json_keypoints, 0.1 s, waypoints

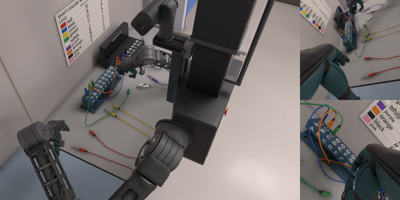R 442 -228 137, 8 -14 -99, 99 15 6, 12, tips 17 28 106, 17 66 108, 6 43 74, -10 40 66. L 444 287 226, 0 0 -100, -34 94 0, 96, tips 15 12 123, 21 -106 124, 4 -106 125, -13 -107 122. Base. Camera -86 666 1148, 26 -60 -76, -90 -43 3
{"right": {"points": [431.4, -211.2, 255.0, 425.7, -230.7, 135.7, 457.3, -225.8, 137.6], "thumb": [17.0, 27.8, 105.8], "index": [17.3, 66.1, 107.7], "middle": [6.3, 43.4, 73.7], "ring": [-10.0, 40.2, 66.1]}, "left": {"points": [444.5, 286.4, 345.6, 424.4, 341.1, 225.7, 464.4, 232.2, 225.5], "thumb": [15.0, 12.0, 123.1], "index": [21.1, -105.7, 124.2], "middle": [4.0, -106.2, 125.3], "ring": [-12.5, -106.9, 121.5]}, "base": [0.0, 0.0, 0.000]}

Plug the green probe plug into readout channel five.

{"right": {"points": [427.7, -193.6, 222.7, 426.4, -240.5, 111.0, 458.5, -234.3, 112.9], "thumb": [17.0, 27.8, 105.9], "index": [17.7, 66.8, 108.1], "middle": [6.3, 43.5, 73.9], "ring": [-10.0, 40.2, 66.2]}, "left": {"points": [445.1, 286.8, 345.5, 425.1, 341.5, 225.6, 465.1, 232.6, 225.3]}, "base": [-0.3, 0.0, 0.000]}
